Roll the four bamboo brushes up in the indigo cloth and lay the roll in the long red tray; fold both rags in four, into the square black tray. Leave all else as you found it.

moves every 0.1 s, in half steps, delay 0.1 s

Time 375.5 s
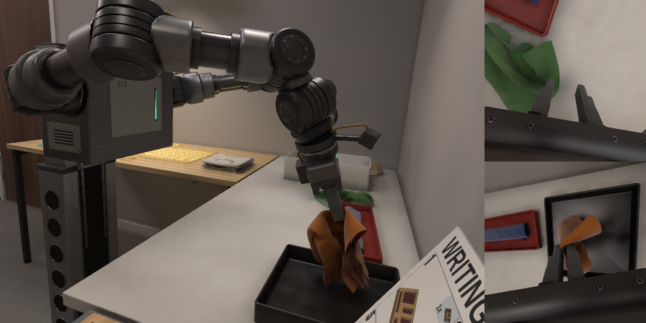C512 R544552393539591513481521404007e455481380 L567571530500600500401500513034e526484571

hold
hold
hold
hold
R498500499500502500500
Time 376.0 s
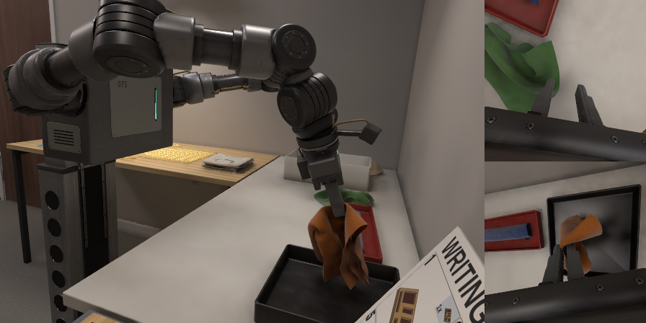C512 R545552394539591513481522404007e456481381 L567571530500600500401500513034e526484571

R498500496 L499500502 B500500502
R496498495 L499500506 B500500504
R494498494 L498500511500498500500 B500500507
R494498491500502500500 L497498512 B500500509
R491500488 L497498512500498500500 B500500511
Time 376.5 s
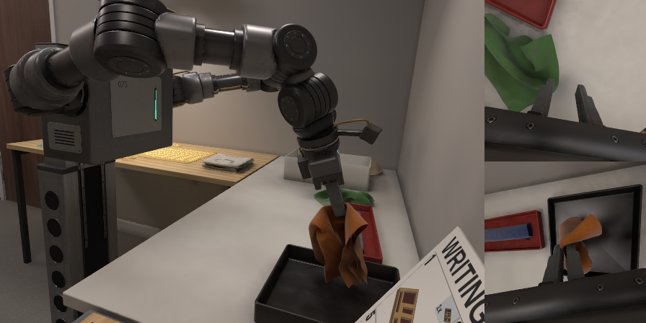C512 R545552395539591513481522404007e457481381 L566571535500600500400500510034e524484575

R487500483500504500500 L497500512500498500500 B500500513
R483500478500504500500 L497500512500498500500 B500500515
R481498474500504500500e480492479 L497500512500498500500 B500500518
R478498470500506500500e477490477 L497498512500498500500 B500500519
R474500466500508500500 L497500512500498500500 B500500520
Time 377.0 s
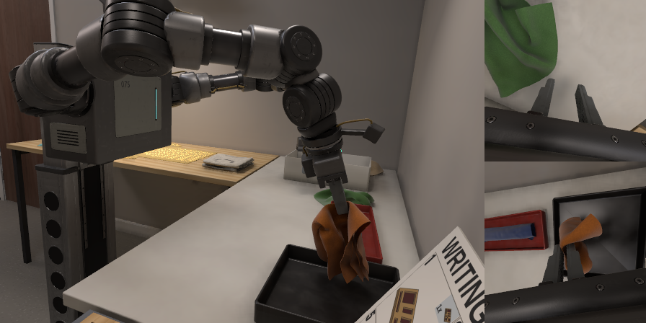C512 R548552398539591514483522404007e459480379 L563571550500600500400500501034e519484586

R471500459500508500500 L498500508 B500500521
R470500456500508500500 L499498506 B500500523
R467500454500508500500 L499498506500498500500 B500500523
R467500454500508500500 L499500506 B500500524
R466498452500508500500 L498500503 B500500524
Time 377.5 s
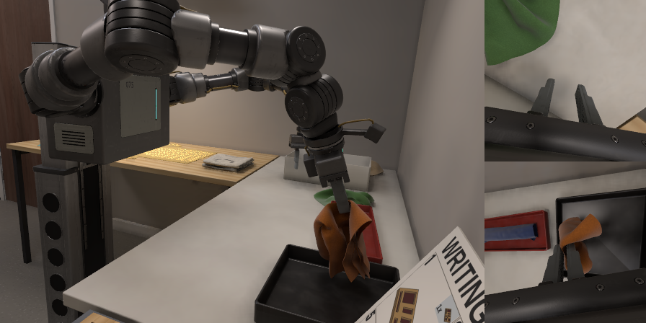C512 R548552399539591514484522404007e462480375 L559571564500600500400500492034e511484598

R464500451500508500500 L498500503 B500500524
R464500448500510500500 B500500523
R464500448500510500500e462492466 B500500523
R465498449500510500500e462494466 L499498497 B500500523
R465498453499508502500e464500467 L502500497 B500500522
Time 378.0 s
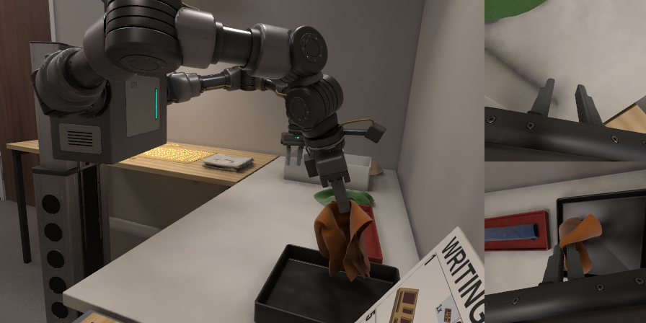C512 R549552399539591514484521404007e463480371 L553571579499600500401500484034e502484608

R465500453501508503500e464504467 L502500497 B500500520
R468502453500508500500e463500468 L501500494500502500500 B500500518
R468500453500510500500e463500468 L502498492 B500500517
R471498459500508500500 L503498490 B500500516
R474498466500506500500 L504500493500502500500 B500500514
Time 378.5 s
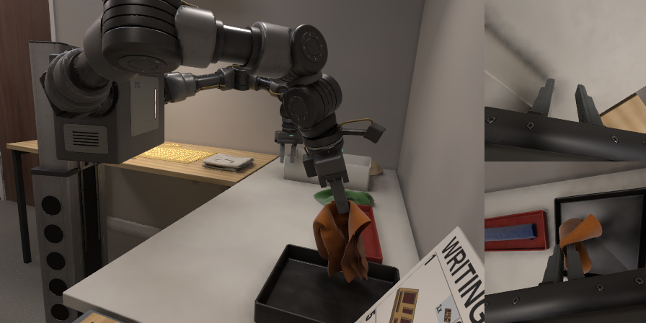C512 R548552398539591514483521404007e463481368 L548571588500600500402500478034e496484614

R477500468500506500500 L505502491 B500500511
R481500470500506500500 L507500488500502500500 B500500508
R482500473500504500500 L507498485500502500500 B500500506
R485500479500504500500 L506500487500502500500 B500500504
R488500486 L504500489500502500500
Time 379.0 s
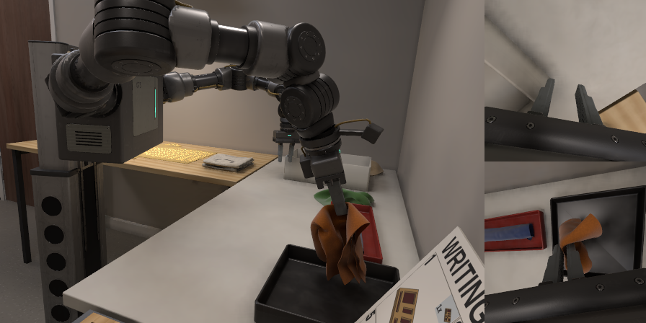C512 R546552395539591513482522404007e462482365 L547571590499600500403499477034e494485614

R492498490500502500500 L506500490
R494498491 L505500491500502500500
R495500492 L502500492
hold
L500500500
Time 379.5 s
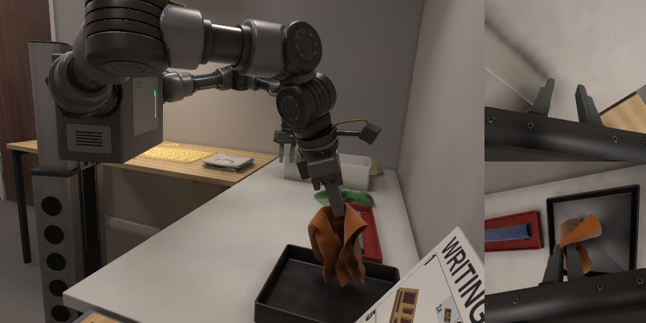C512 R544552393539591513481522404007e460482363 L548571588499600500402499478034e495485612

hold
hold
hold
hold
hold
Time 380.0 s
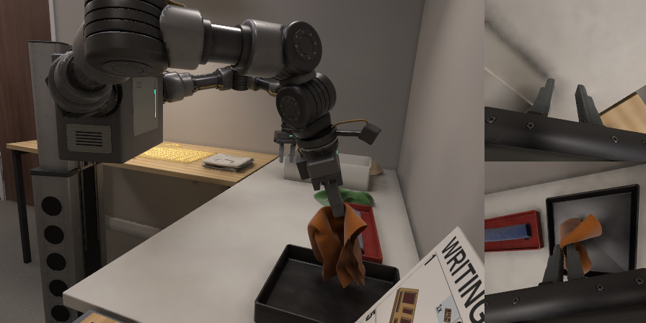C512 R544552393539591513481522404007e460482363 L548571588499600500402499478034e495485612

hold
hold
hold
hold
R503498507502502504500
